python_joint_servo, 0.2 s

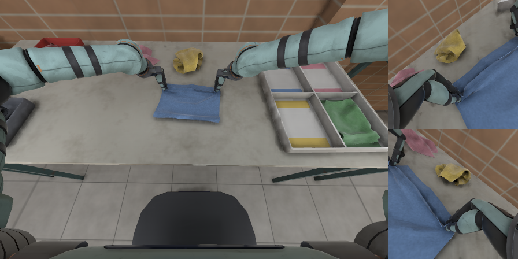R joints 115 51 -117 92 93 -33 79, 610 -97 22, -17 22 -96, 98 15 -14, 0, tips 12 35 105, 17 42 105, 3 41 106. L joints 94 58 -87 91 90 -53 73, 620 129 26, -17 -22 -96, -98 13 14, 0, tips 12 -34 105, 18 -39 105, 4 -41 106. Torso joints 157. Base. Head 0 49. Camera 193 0 449, 46 0 -89, 0 -100 0
right.servo_j([2.000, 0.887, -2.034, 1.604, 1.617, -0.579, 1.379])
right.gripper.move(0.000)
right.move_thumb(0.012, 0.035, 0.105)
right.move_index(0.017, 0.042, 0.105)
right.move_middle(0.003, 0.041, 0.106)
left.servo_j([1.646, 1.010, -1.518, 1.587, 1.576, -0.924, 1.278])
left.gripper.move(0.000)
left.move_thumb(0.012, -0.034, 0.105)
left.move_index(0.018, -0.039, 0.105)
left.move_middle(0.004, -0.041, 0.106)
torso.move(0.157)
base.move(0.000, 0.000, 0.000)
head.move(0.000, 0.849)

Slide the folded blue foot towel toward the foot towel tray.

right.servo_j([1.996, 0.884, -2.033, 1.597, 1.618, -0.578, 1.374])
right.move_thumb(0.015, 0.057, 0.096)
right.move_index(0.016, 0.027, 0.099)
right.move_middle(0.004, 0.035, 0.102)
left.servo_j([1.646, 1.003, -1.517, 1.575, 1.580, -0.924, 1.272])
left.move_thumb(0.015, -0.056, 0.096)
left.move_index(0.016, -0.027, 0.098)
left.move_middle(0.004, -0.034, 0.102)
